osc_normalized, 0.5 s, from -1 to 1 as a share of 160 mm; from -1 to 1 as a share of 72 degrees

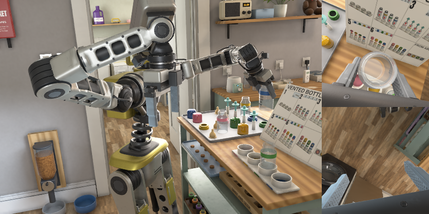R 304 -352 368, 0 0 -100, 0 100 0, 110. L 453 263 280, 31 43 -85, 81 -59 -1, 57. Base. Camera 647 -977 598, -47 83 -28, 88 48 -6

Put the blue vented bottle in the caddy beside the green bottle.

[0.000, 0.000, 0.000, 0.000, 0.000, 0.000, -1.00, 0.279, -0.676, 0.016, 0.000, -0.001, -0.015, 0.14, 0.000, 0.000, 0.000]
